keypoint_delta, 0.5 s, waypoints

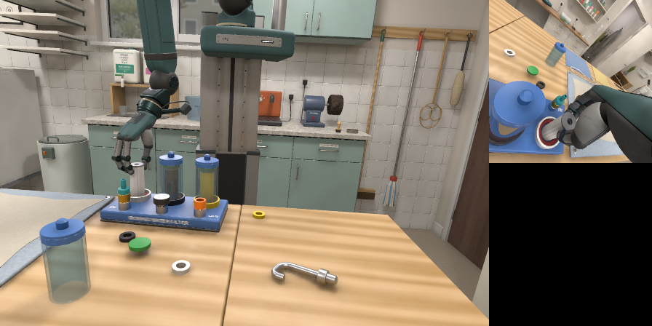R -260 214 702, 0 100 1, -52 1 -85, 27, tips 15 25 124, 21 68 125, 4 66 125. Base. Camera 325, 1 26 96, 100 -5 0

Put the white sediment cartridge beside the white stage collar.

R501421497492500488508500513t501511497i500493498m500498499 B500500500
